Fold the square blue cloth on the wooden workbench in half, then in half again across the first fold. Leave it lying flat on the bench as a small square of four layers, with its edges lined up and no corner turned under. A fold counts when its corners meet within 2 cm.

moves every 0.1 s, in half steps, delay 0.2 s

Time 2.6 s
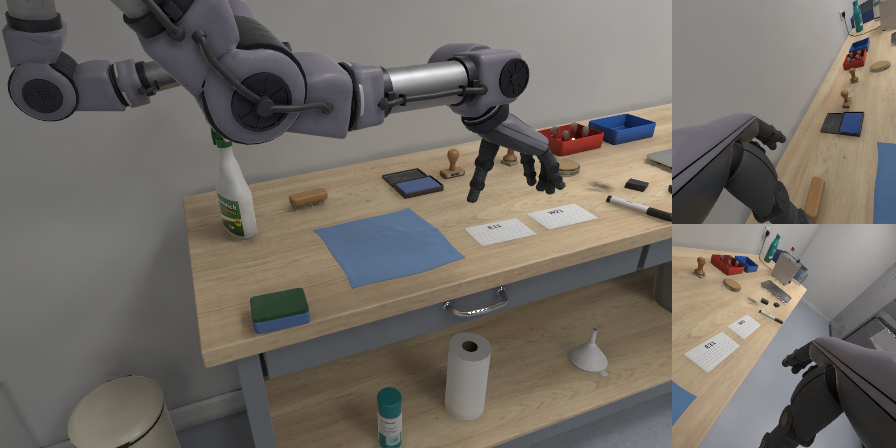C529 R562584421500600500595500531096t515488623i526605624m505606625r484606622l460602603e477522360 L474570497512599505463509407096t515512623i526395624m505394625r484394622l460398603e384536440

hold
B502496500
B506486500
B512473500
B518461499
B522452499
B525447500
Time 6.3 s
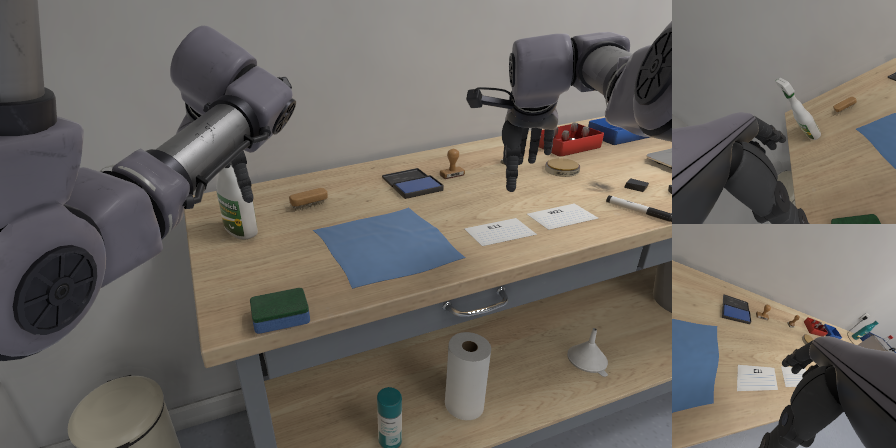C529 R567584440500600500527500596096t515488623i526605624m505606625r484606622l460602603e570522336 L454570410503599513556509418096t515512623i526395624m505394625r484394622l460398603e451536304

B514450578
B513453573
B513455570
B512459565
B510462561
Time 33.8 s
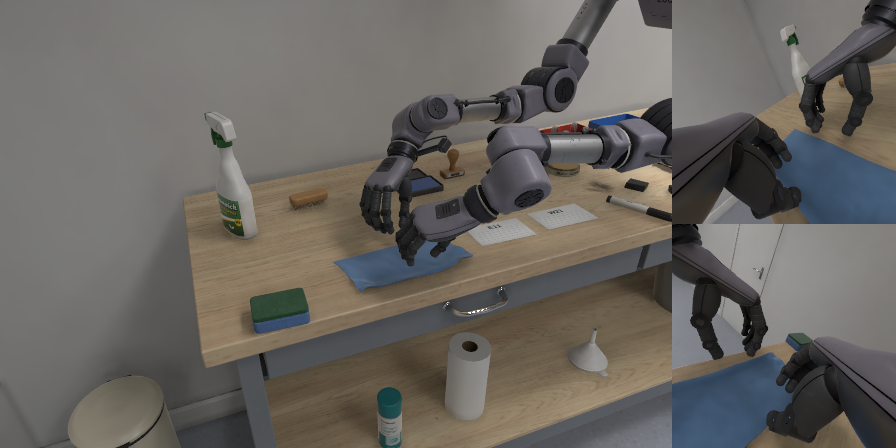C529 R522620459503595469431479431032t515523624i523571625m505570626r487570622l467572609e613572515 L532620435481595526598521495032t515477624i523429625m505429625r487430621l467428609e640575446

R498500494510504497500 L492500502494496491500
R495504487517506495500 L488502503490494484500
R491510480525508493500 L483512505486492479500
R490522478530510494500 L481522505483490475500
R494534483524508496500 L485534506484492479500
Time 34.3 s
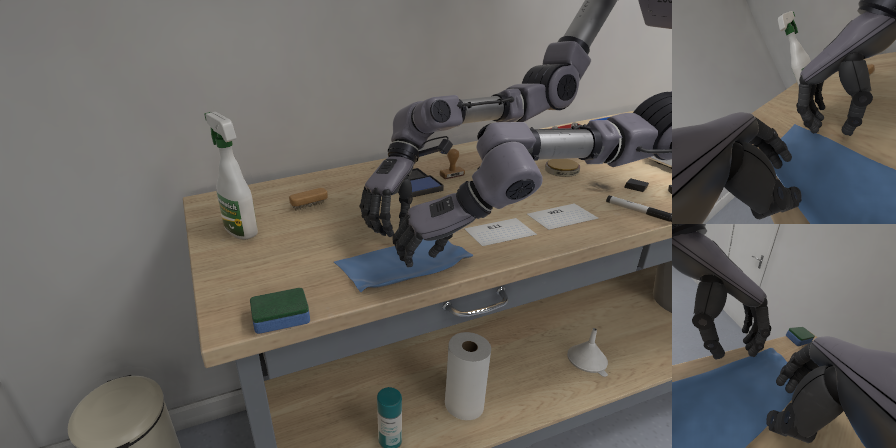C529 R521621457505598480428490432032t515523624i523571625m505570626r487570622l467572609e611568510 L530621435490598518599511498032t515477624i523429625m505429625r487430621l467428609e635571448

R497542490516506498500 L490542503491494488500
R501540496 L499540502495498495500
R501530498 L500530500498500499500
R500514500 L500514500
hold
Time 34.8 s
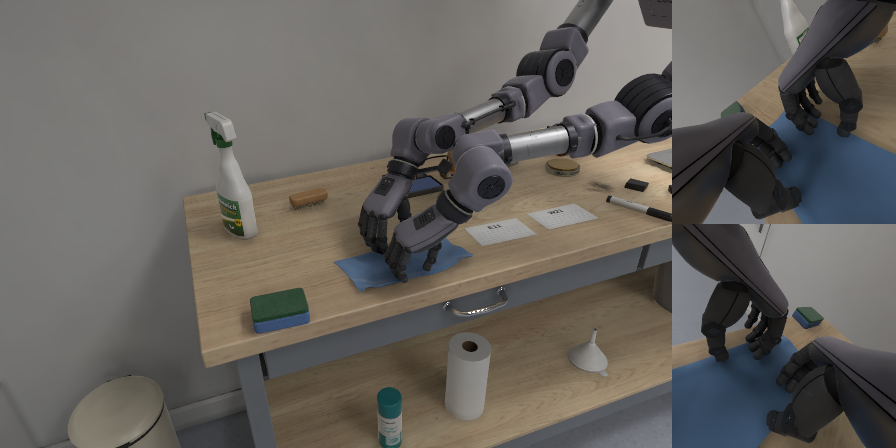C529 R520630455507599492424500435032t515523624i523571625m505570625r487570622l467572609e606560506 L528630436500599510600500501032t515477624i523429625m505430625r487430621l467428609e629564448

hold
Rt500502500i500499500m500499500r500498500l500498500 Lt500497500i500501500m500500501r500501500l500502500
Rt500505500i500496500m500496500r501494500l501495500 L504506501t500494500i500505500m500504501r500505500l501505500
R503508503 L504508501
Rt500505500i500496500m500496500r501494500l501495500 Lt500495500i500505500m500504500r500505500l501505500
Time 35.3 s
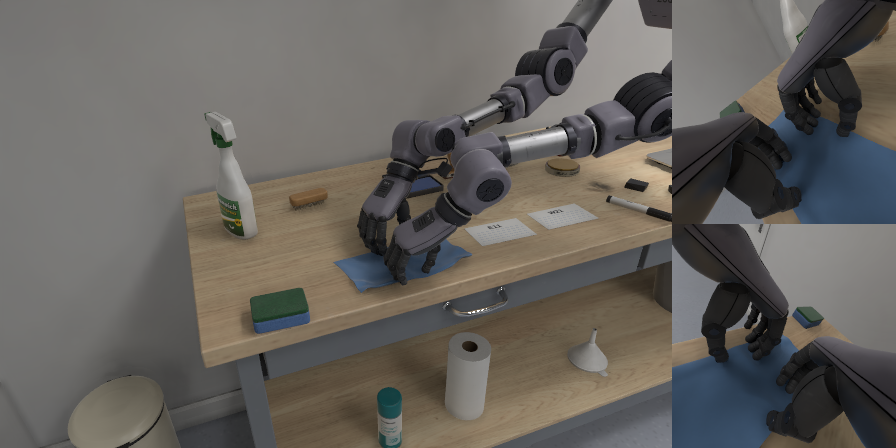C529 R520630455506599492424499435031t515524624i523570625m505569625r487569622l467571609e606560505 L528630436500599510600500501031t515476625i523430625m505431625r487430621l467429609e629564448

Rt500505500i500496500m500496500r501494500l501496500 Lt500495500i500505500m500505500r500505500l501505500
Rt500505500i500496500m500496500r501494500l501496500 L506510500i500505500r500505500l501505500
Rt500505500i500495500m500496500r501494500l501496500 Lt500495500i500505500m500505500r500505500l501505500
Rt500505500i500495500m500496500r501494499l501496500 Lt500495500i500505500m500505500r500505500l501505500
Rt500505500i500495500m500496500r501494499l501496500 Lt500495500i500505500r500505500l501505500
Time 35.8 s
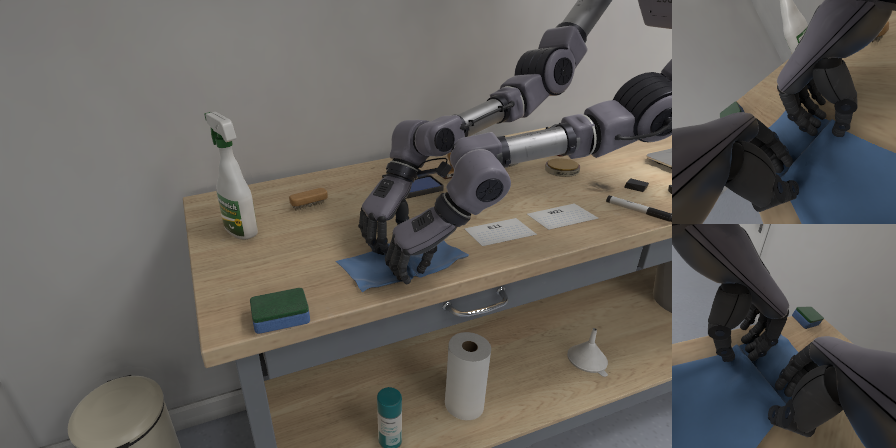C529 R520630455506599492424499435017t515530625i522563625m505563625r488558622l469562609e605560505 L527630436499599510600501501015t515468625i522439625m505437625r488439622l469438609e628564448

Rt500506499i500495500m500496500r501494500l501496500 Lt500494500i499505500m500505500r500505500l501506500
Rt500506499i500495500m500495500l501496500 Lt500494500i499506500r500505500l501506500
Rt500505500i500495500r500495500l501496500 Lt500493499i499506499m500505500r500505500l501506500
Rt500504500i499495500m500496500r500496500l501496500 Lt500492499i499507499m500505500r500505500l501506500
Rt499504500i499494500m500496500l501495500 Lt500492499i499507499m500505500r500505500
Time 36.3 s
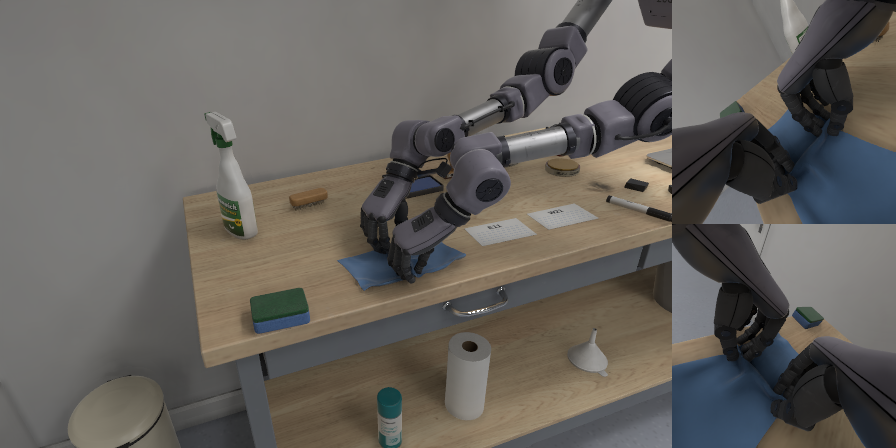C529 R520630455506599492424499435005t516537624i521556626m505558625r489551622l470557609e605560505 L528630436499599510600500501004t515463625i521445626m505442625r489446622l471446610e628564448

Rt499506500i499494499m500495500l501495500 Lt500497499m500501500r500504500
Rt500507499i499493498m500495500l501495500 Lt500493498i500505498m500502499
Rt500502499m500495500 Lt501487496i499508497m500504498
Rt500505499i500496499m500499500 Lt501483494i499509496m500505498r500501500
Rt500510497i499494498m500498499
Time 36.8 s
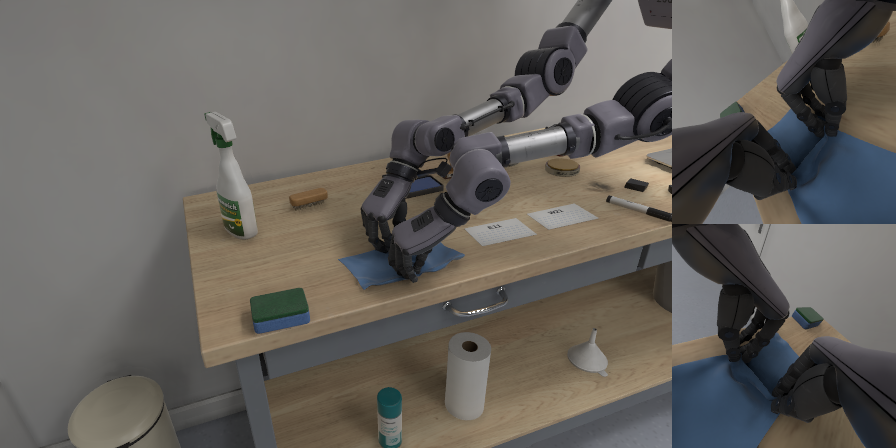C529 R520630454506599492424499435000t515538626i521553626m505554626r489547622l471550609e605560505 L527630436499599510600501502001t515461625i521447626m505444625r489453622l472451610e628564448

Rt501515495i499492497m500498498
Rt501517494i499490496m500497498
Li499511497
hold
R505504505499500498500 L508504500502500499500
R504480507491498498500 L508480498508502506500
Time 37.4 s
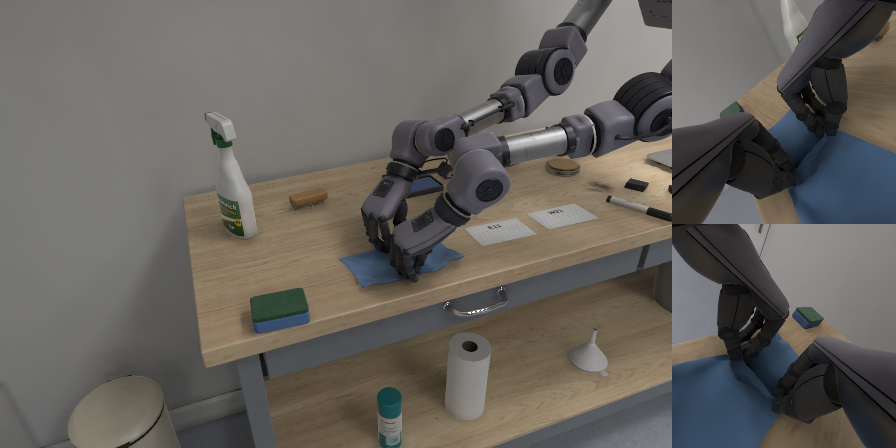C529 R520630455506599492424499435000t515539625i521553626m505554625r489547622l472548609e605560505 L527630436499599510600501502000t515460625i521447626m505446625r489453622l472451610e628564448

R500450508481494499500 L505452495514504513500
R494430508472492503500 L499430490518506520500t502485495
R487422505467490507500 L495422487520508528500
R485426504466490511500 L493424487519510532500
R480436501464490513500 L488434487517510533500
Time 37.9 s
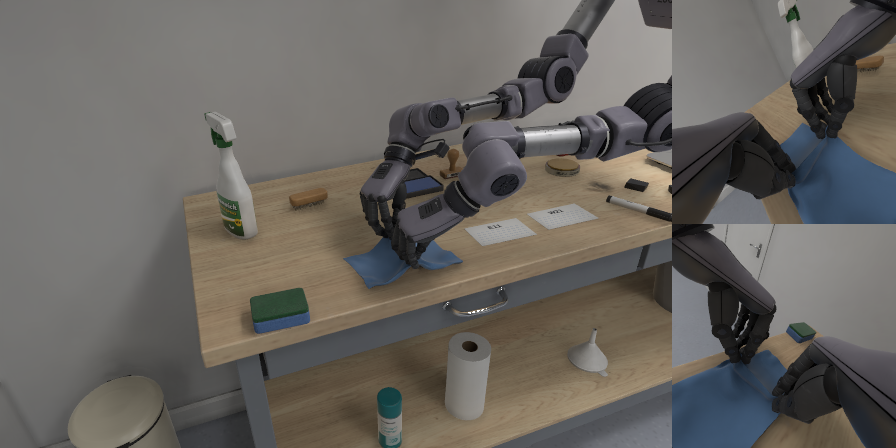C529 R519619455506597477427488433000t515540625i521553626m505554625r489547622l472548609e608565509 L527619435488597521599512499000t514459625i521447627m505447625r489453622l472451610e633568447

R466444496464490513500 L472442480517510535500
R452452490466490513500 L456450474517510533500
R440464483474492511500 L443464471513510526500
R437476481479494507500 L441478472509506518500
R456486489 L460486480505502511500
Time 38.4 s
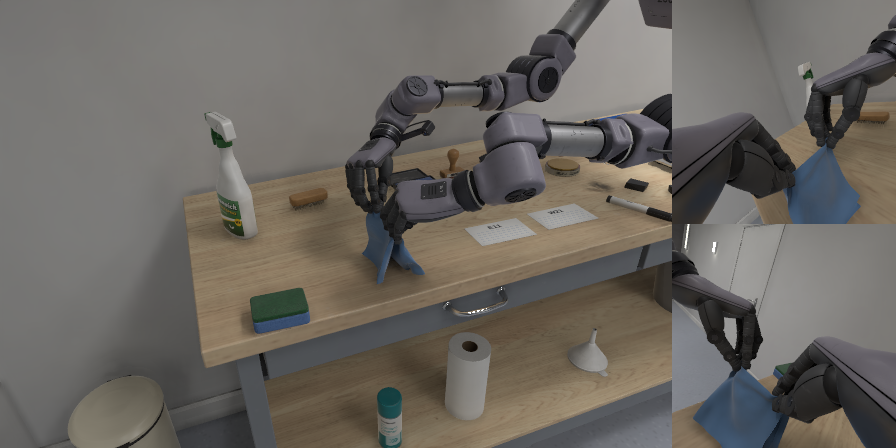C529 R511604452499586449436460434000t515540625i521553626m505554625r489547622l472548609e604566517 L519604432465586537592540494000t514459625i521447627m505447625r489453622l472451610e635571439

R479494499 L483494490
R499500502498500501500
hold
L499498496501500502500
hold
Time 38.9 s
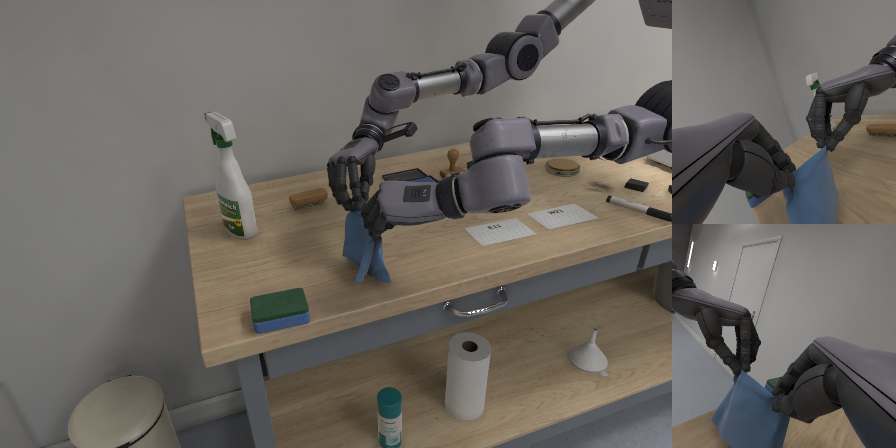C529 R504602449498582443438454436000t515540625i521553626m505554625r489547622l472548609e592553518 L512602429460583540589546494000t514459625i521447627m505447625r489453622l472451610e628563432

hold
hold
hold
hold
hold
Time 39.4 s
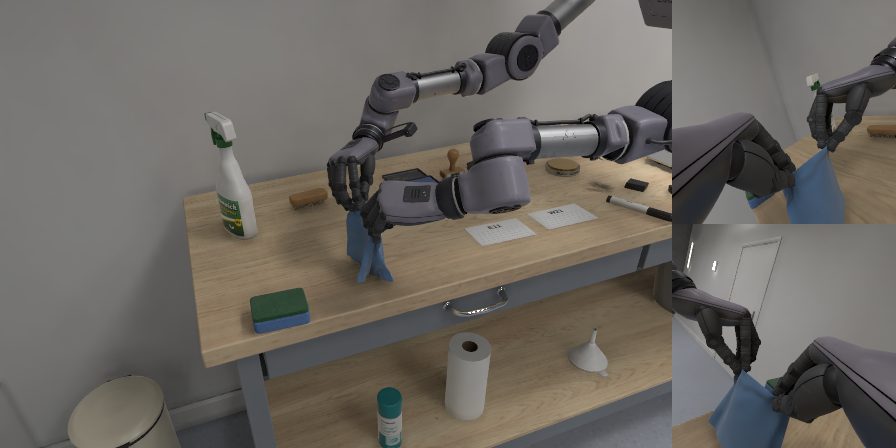C529 R504602449498582443438454436000t515540625i521553626m505554625r489547622l472548609e592553518 L512602429460582540588546494000t514459625i521447627m505447625r489453622l472451610e628563432

hold
hold
hold
hold
hold
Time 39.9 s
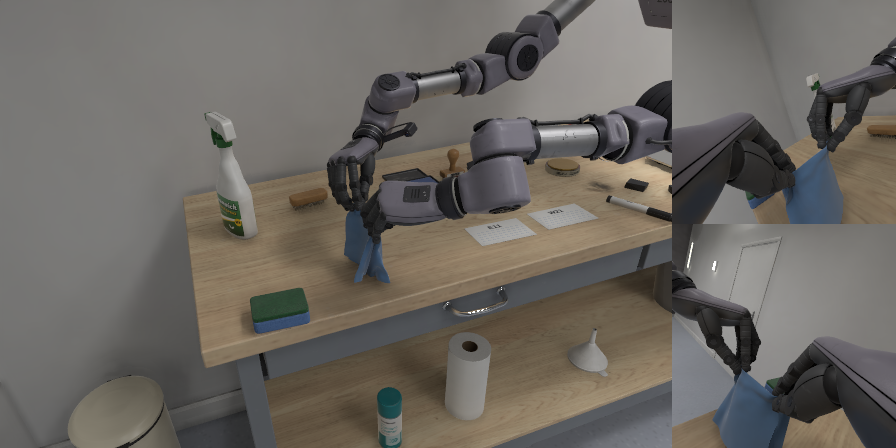C529 R504602449498582443438454436000t515540625i521553626m505554625r489547622l472548609e592553518 L512602429460582540588546494000t514459625i521447627m505447625r489453622l472451610e628563432

hold
hold
hold
hold
hold
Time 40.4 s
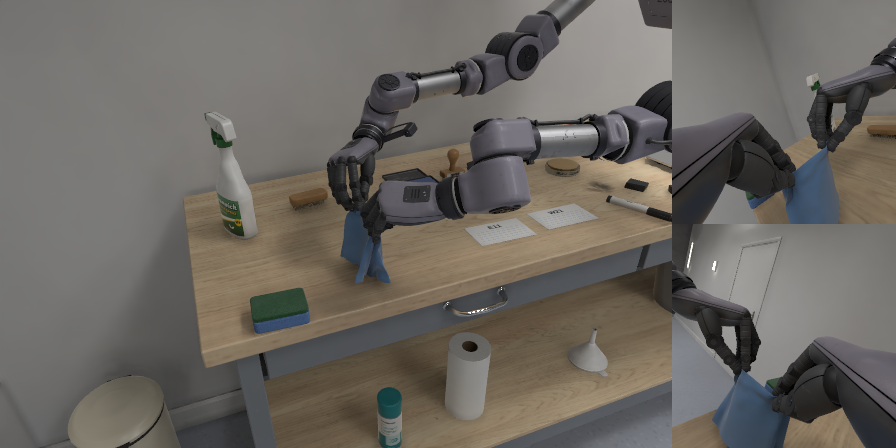C529 R504602449498582443438454436000t515540625i521553626m505554625r489547622l472548609e592553518 L512602429460582540588546494000t514459625i521447627m505447625r489453622l472451610e628563432

hold
hold
hold
hold
hold
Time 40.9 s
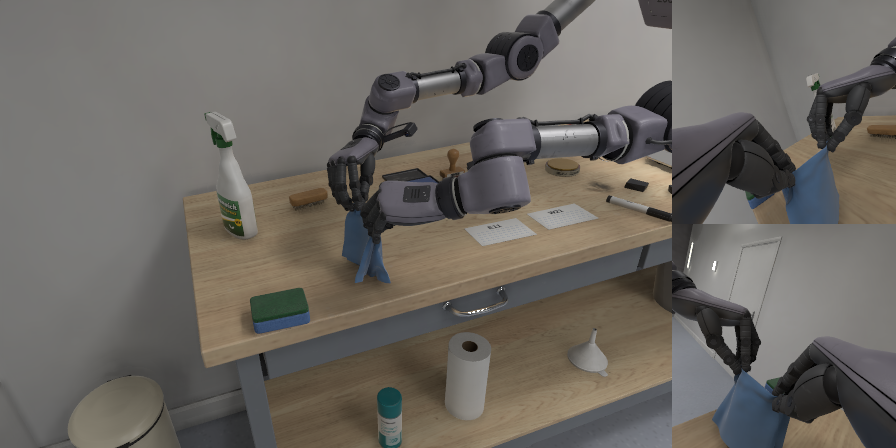C529 R504602449498582443438454436000t515540625i521553626m505554625r489547622l472548609e592553518 L512602429460582540588546494000t514459625i521447627m505447625r489453622l472451610e628563432

hold
hold
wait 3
R520514511495500503500 L524512506501502504500
R542526520491498506500 L547526515503504510500
R568532530491498506500 L570532523503502512500
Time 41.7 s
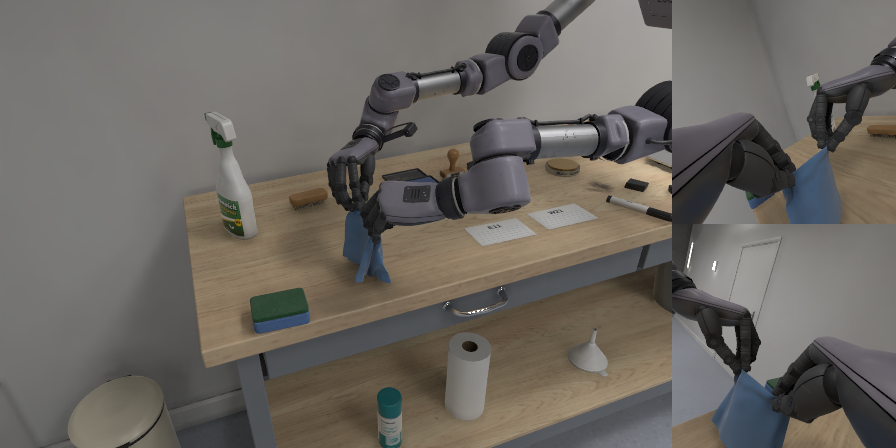C529 R504602450497581442439453437000t515540625i521553626m505554625r489547622l472548609e594556519 L513602429459581541588547494000t514459625i521447627m505447625r489453622l472451610e630565432

R575520532490500509500 L575522526503500512500
R573514533490500509500 L573514527501500512500
R568514530491500506500 L571514525501502510500
R554512523495500505500 L557512520
R539508517497498503500 L540508512501500504500
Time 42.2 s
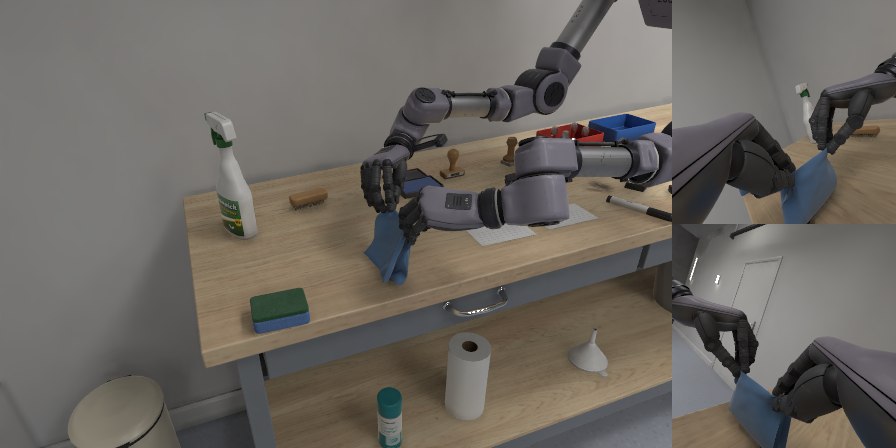C529 R522608457492577436442444440000t515540625i521554626m505554625r489547622l472548609e616578525 L531608436452576542583556494000t514459625i521446627m505447625r489453622l472451610e649581440

R521504511 L522504507
hold
hold
hold
hold
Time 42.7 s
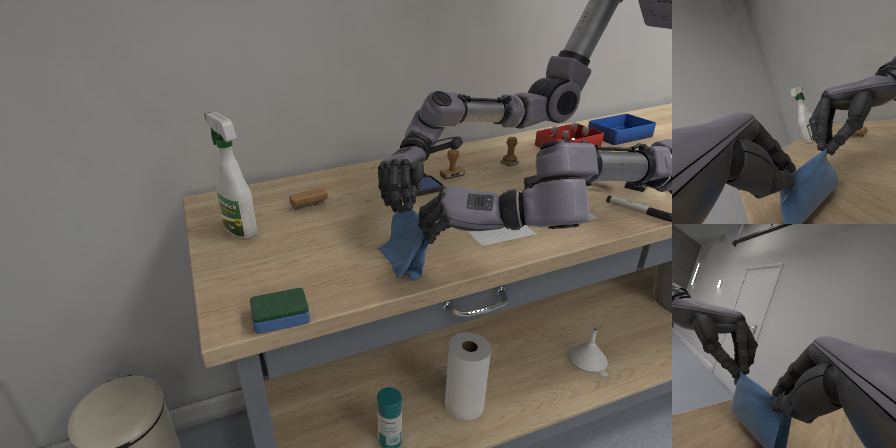C529 R528609459491575435443443441000t515540625i521554626m505554625r489547622l472548609e621582527 L536609438450575543582557495000t514459625i521446627m505447625r489453622l472451610e655584443

R512518507499500502500 L518516506499502502500
R524536512 L534536512499502504500
R536552520497500503500 L550552518501500504500
R537554521497500505500 L553554519502500506500
R535554522 L549554520
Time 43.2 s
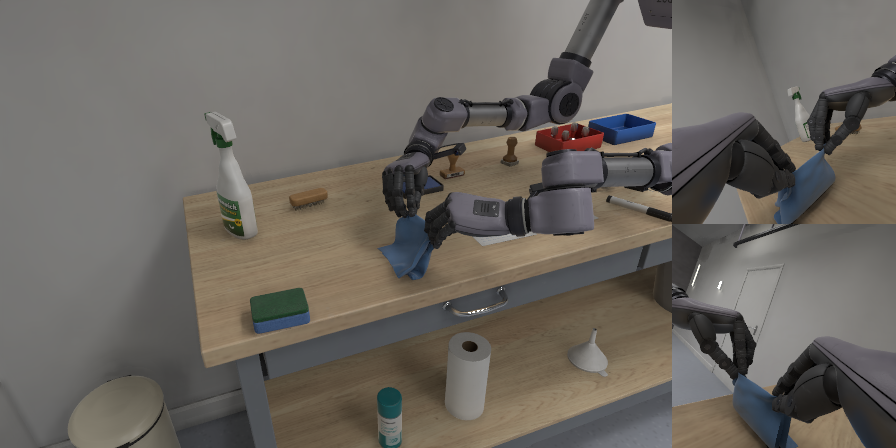C529 R531614460491575434444442441000t515540625i521553626m505554625r489547622l472548609e624583529 L541614440449575543581558494000t514459625i521446627m505447625r489453622l472451610e658586443

R534548518 L543550516
R524540514 L532538512
R516528512 L523528509
R506514509 L513516503
hold
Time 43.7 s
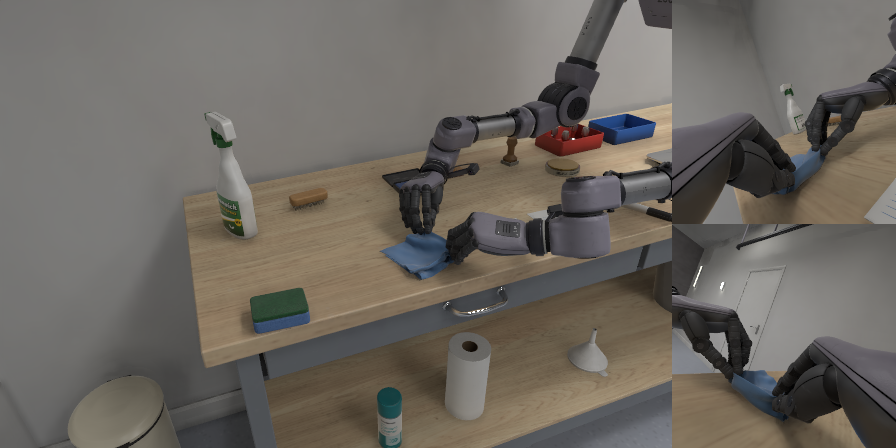C529 R539627464489574433445440442000t515540625i521553626m505554625r489547622l472548609e631587533 L551626445448573543580560494000t514458625i521446627m505446625r489453622l472451610e669589446

R499500502
hold
Rt502514495i499489496 Lm500503499
R499498502t501507497i500496498m500502499r499506501l499506501 Lt501495498i500503499m500498500r499493501l499495500
R499496502t500492499i501509500m500511500r499515501l496517501 L501498498t501510500i501491500m500488501r498482501l497485501
R501494504t500482500i502516500m500516500r498522500l495523500 L504496499t501520500i501486499m500484500r498479501l496479501
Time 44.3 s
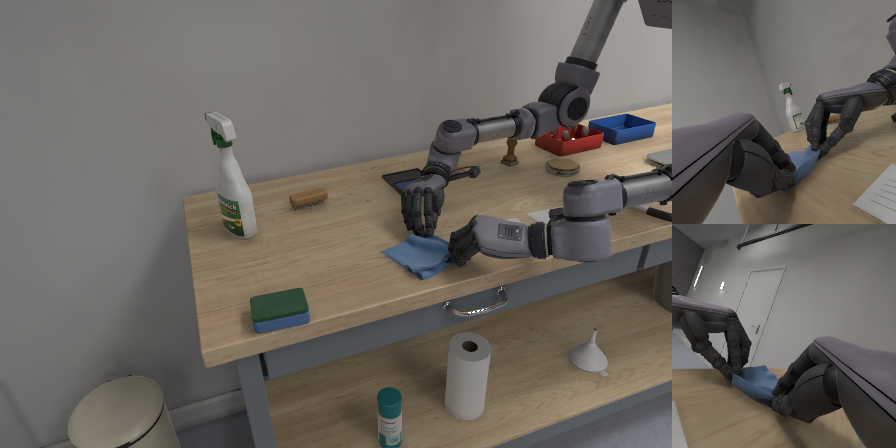C529 R540628464489574433445440442000t515540625i521554626m505554625r489547622l472549609e631587534 L552628445448573543580560494000t514458625i521446627m505446625r489453622l472451610e670589446

R504494507t500480500i502518499m500515501r499516499 L509494502t500521500i502484499m500485500r498481500l496482499
R513494517t500487500i501511499r499507499l498508499 L520492505t500513500i501488499r499490499l498490499
R520488528t500495500m500503500r500505500l499503499 L534486504l499495499
R534472535502500499500t500499500 L550474493498502499500
R543458532506498498500r500503500l500501500 L559460479493506498500
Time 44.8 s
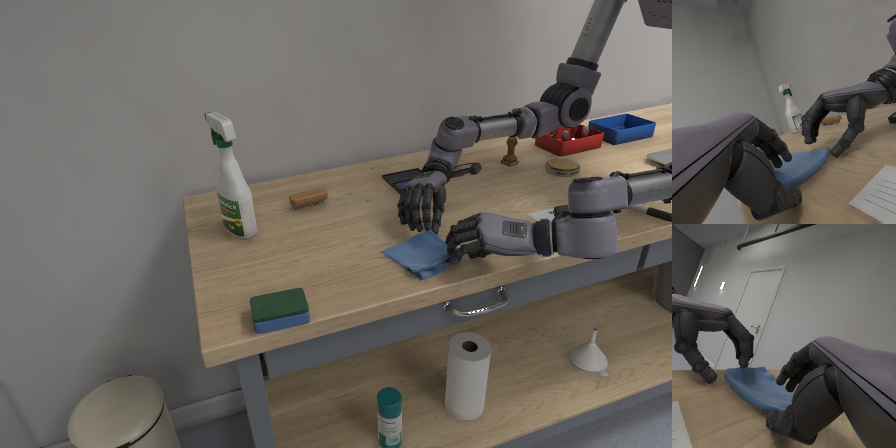C529 R541626467489574434445440442035t515522624i523572625m505572625r487569622l467572609e633588536 L555626445448573543580560494035t515478624i523428626m505428625r487428622l467428609e672590447

R545446521515494496500 L555448459489512497500
R537442513523492494500 L544446447486518493500
R522444505526494495500 L531448444483522492500
R511456501521494494500 L521458453486520493500
R504474501514496496500 L511476472493512496500
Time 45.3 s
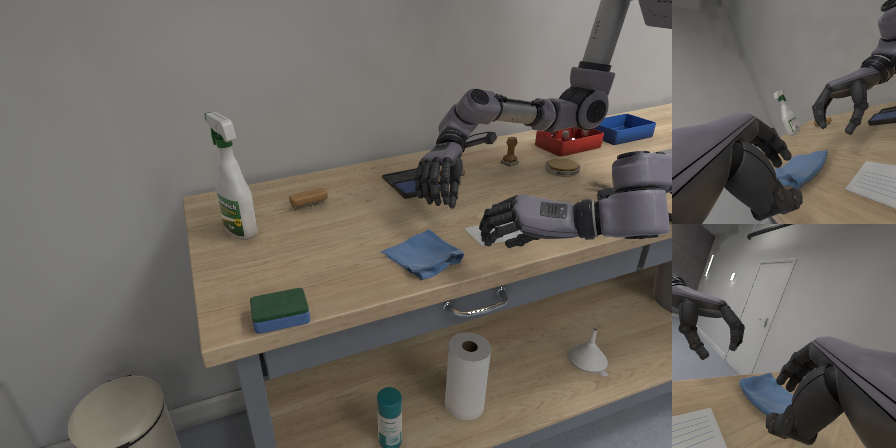C529 R552614474493582443446449433036t515521624i523572625m505572625r487572622l466573609e644591537 L569615436455579541581556481037t515479625i523427625m505428625r487428622l466427609e683592443

L504492491498504499500
R501500502
hold
hold
R500500500 Lt515494500i501489501m500495502r500499500
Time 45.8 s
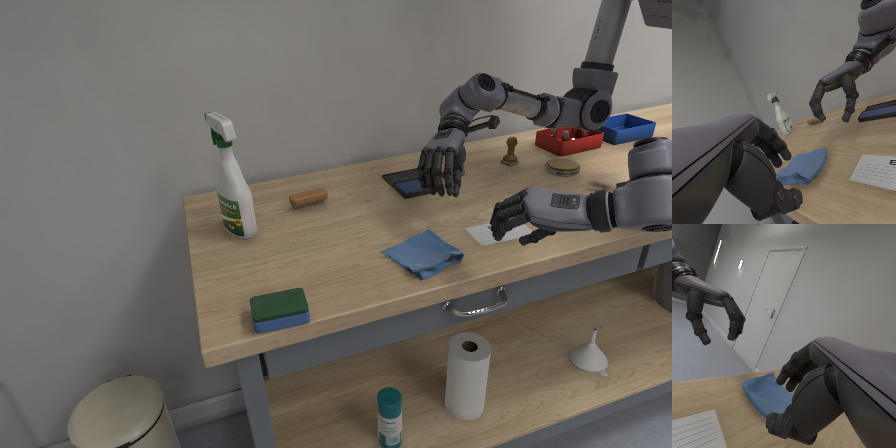C529 R553610475496587450446456428036t515521624i523572625m505572625r487572622l466573609e644590533 L571611431460582540580553472037t515479625i523427625m505428625r487428622l466427609e683592434

Lt540473492i503468497m500482503r499488501l499496500
Lt550453477i506446484m500447496r497468500l497487498
Lt534440461i506449476m500433482r494442485l493466489
Lt503443458i504467478m500446476r495445477l491460480
Lt488463473i502484486m500477484r496465478l493470481
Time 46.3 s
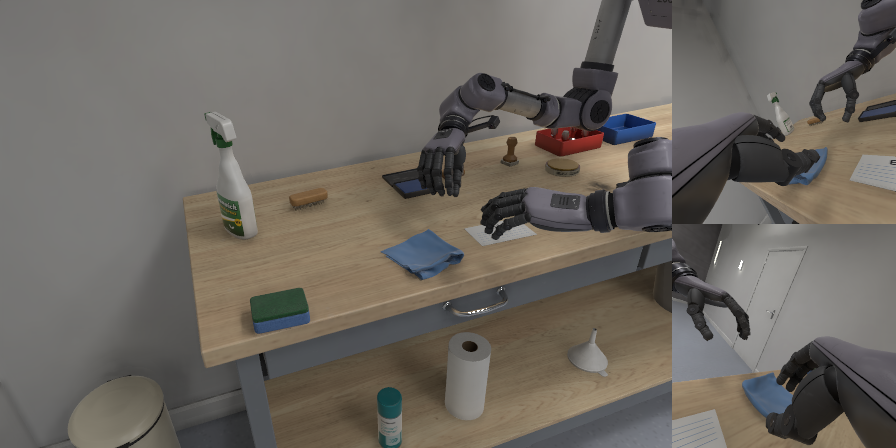C529 R553610475496586450446456428036t515521624i523572625m505572625r487572622l466573609e644590533 L571611431460582540580553472044t565445611i527383618m505389627r485404623l464417608e683592434

Lt488484489i501493493m500491491l497486487
Lt494495497i500496496m500495494r499495495l499495494
Rt500498500i500502500m500502500r500502500l500502500 L499502496498500501500t495497498l499497497
Rt500495500i501505500m500505500r499506500l499505500 L496504486492504500500m500498498
R499500498502498499500t500492500i501508500m500508500r499509500l498508500 L496508476483508498500
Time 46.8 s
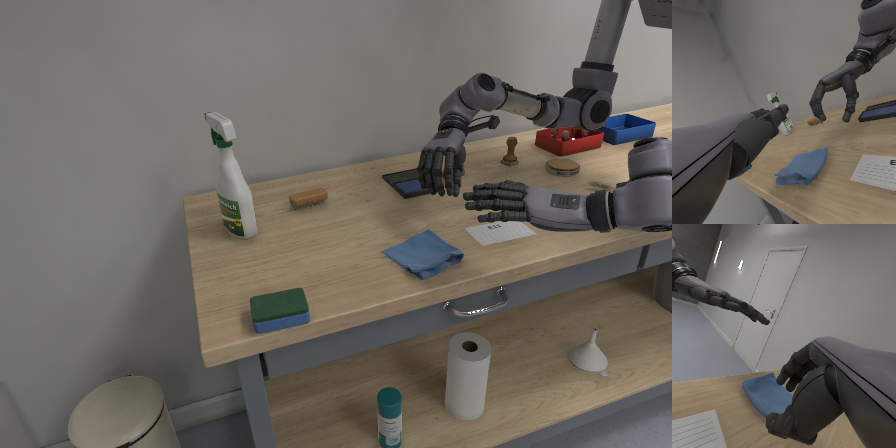C529 R553610475496587450446456428037t515521624i523573625m505573625r487573622l466573609e644590533 L571611431459582539580553472030t558398575i530357597m505348602r480356598l456378586e683592434

R491498488508492500500t500490500i501510500m500510500r499510500l498510500 L491512467475512498500l500500499
R480500478515486502500t500489500i501511500m500511500r499510500l498510500 L489518464471516499500l500499498
R471500468521480503500t500489500i501511500m500511500r499510500 L485522465470516497500l500500499
R470504462526474504500t500491500i501508500m500508500r499508500l499504499 L483528465470516495500
R472506462527472508500l499504499 L478534471472516495500l500501501
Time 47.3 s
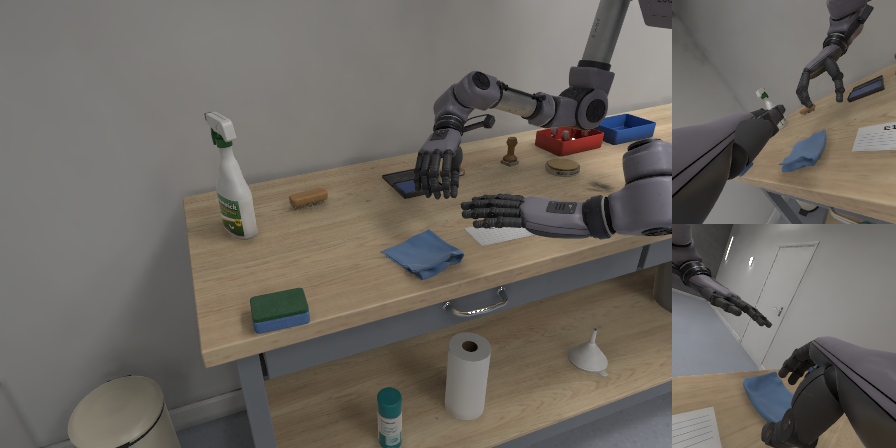C529 R550610472499590457452461421063t515508624i524586625m505586625r486586622l463587609e640589530 L569614423463589527577545454029t555396574i530357597m505347602r480355598l456377584e679591429

R476508463525472508500m500502500 L472540472472516495500
R478512462525472508500 L462554473474516494500
R478514462523470510500 L454564475478514495500
R482518461521470511500 L452566483485508498500
R486524462520470511500 L457562493
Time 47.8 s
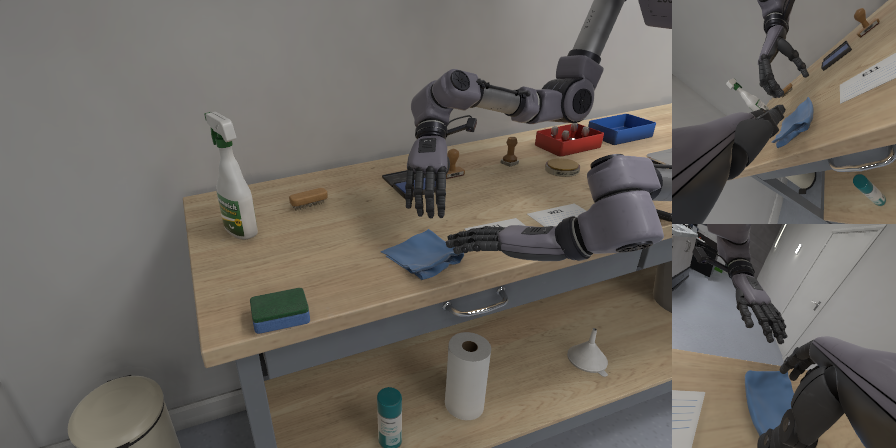C529 R543613463502598479476480405076t515501624i525592625m505592625r485592622l462592608e624580517 L562626415470595509570528434029t555396574i530357597m505347602r480355598l456378585e666587427

R491536465518470514500 L465548501496500499500
R493544467516470514500 L475534507
R495540474512478513500 L484520510
R499534482509484510500 L493514512
R501530489503492505500 L496510509
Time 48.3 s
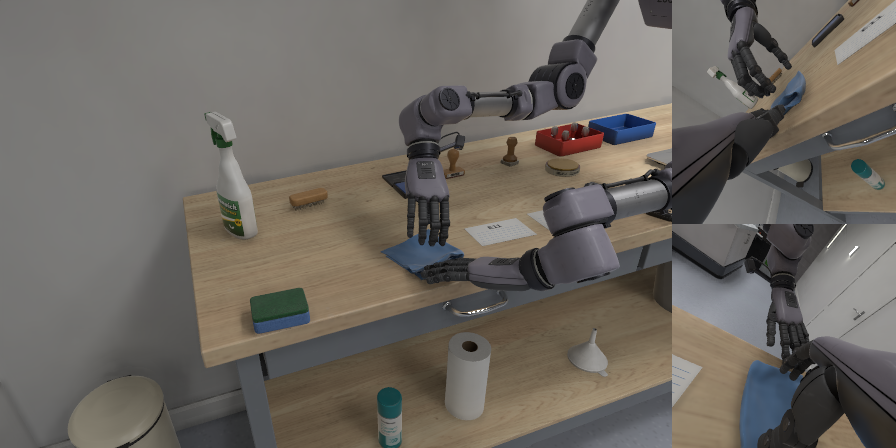C529 R540622454494600495505495400076t515501624i525592625m505592625r485592622l462592608e614569508 L552639414472596504568524431029t555396574i530357597m505347602r480355598l456378585e652581426

R499528496 L498510507
R500522500501500502500 L497508505
R500516500 L501506502
R500510500
R500506500
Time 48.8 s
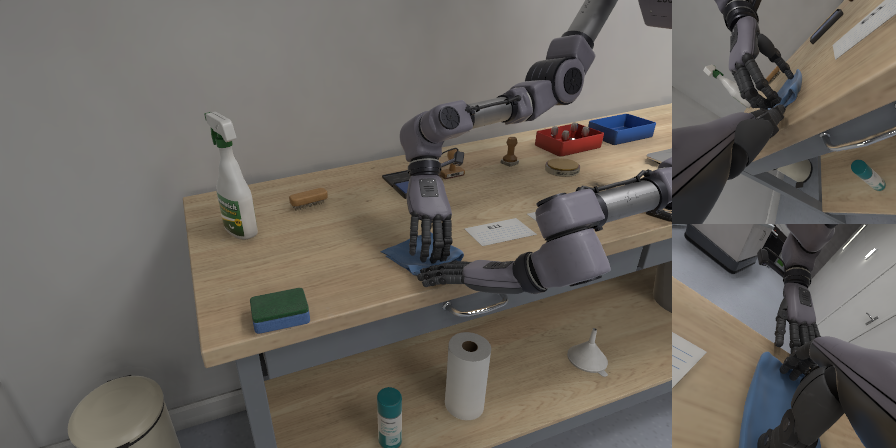C529 R540629452490599497511499401076t515501624i525592625m505592625r485592622l462592608e611566506 L551642416471596504568524431029t555396574i530357597m505347602r480355598l456378585e650580427

hold
Rt500501500 L500502500
hold
hold
L500502500
Rt501502500 L501506498
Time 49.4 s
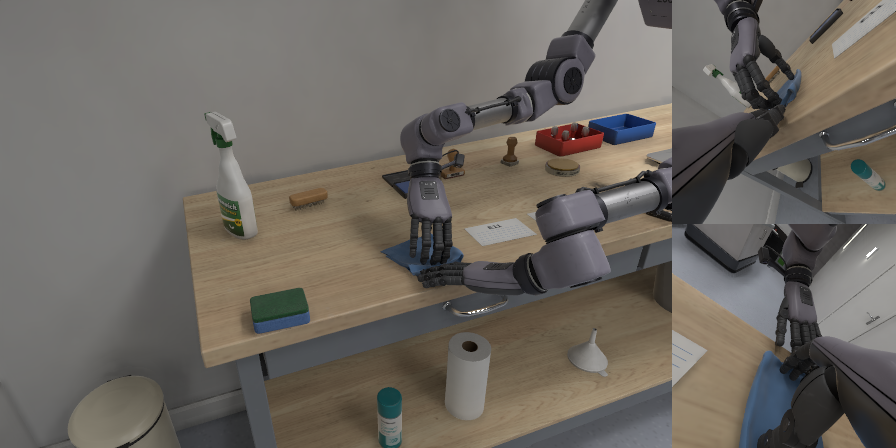C529 R540630452490599498511499401077t515501624i525592625m505592625r485592622l462592608e611566506 L551642416471596504568524431029t555396574i530357597m505347602r480355598l456378585e650580427

L501508498
L501508498
R502502501498496499500
R504502501498492499500 L502506499
R504502501500490500500 L502504499i500502503
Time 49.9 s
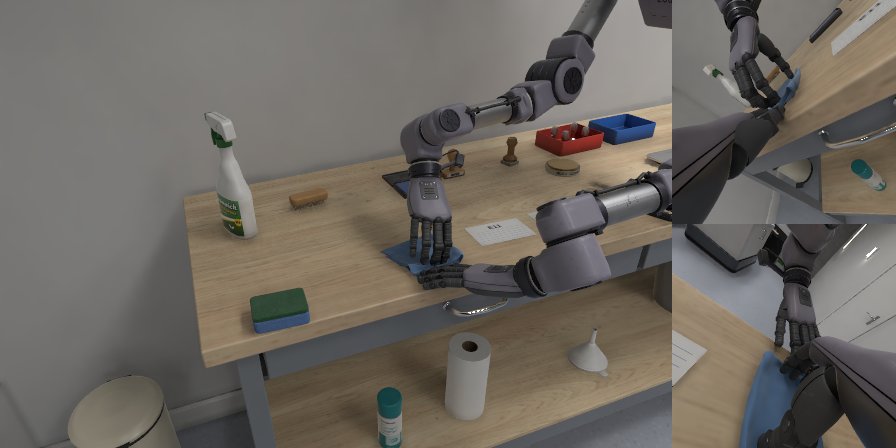C529 R540630452490599498511499401077t515501624i525592625m505592625r485592622l462592608e611566506 L551643416471596505568524431031t555396574i530355595m505346601r480355598l456378585e650580427

R506502500500490500500 Lm500502502
R507502502500490500500 Li500503504
R505502503499490498500t500502501 Lm500502503
hold
Li500504504
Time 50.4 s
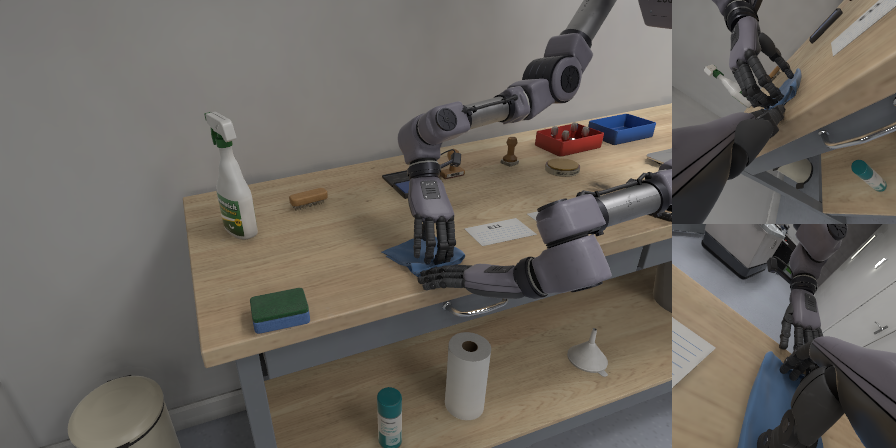C529 R541630452490599497520499402076t515501624i525592625m505592625r485592622l462592608e610565506 L551643416471595505568525431030t555396574i530355596m505346601r480355598l456378585e650580427

hold
Rt499501500 Lm500502502
Li500504504
L503494497m500502502
L507482494i499504505
L509478485m500501501
